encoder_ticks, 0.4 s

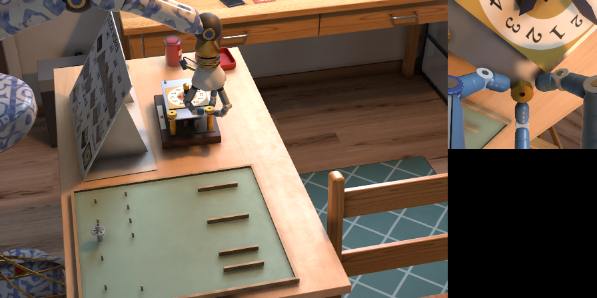R joints 3 64 1 54 -1 62 -10, 681 -27 85, 0 0 -100, 99 14 0, 33, tips 0 -24 132, 22 13 133, -21 12 132. Torso joints 582. Base. Camera 428 -1663 1183, 14 79 -59, 98 -19 -2
2082,2776,2059,2664,2039,2750,1929,33,0,-24,132,22,13,133,-21,12,132,582,0,0,2048

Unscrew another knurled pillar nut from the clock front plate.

2028,2779,1937,2668,2161,2752,2500,33,0,-24,132,21,13,133,-21,11,132,582,0,0,2048
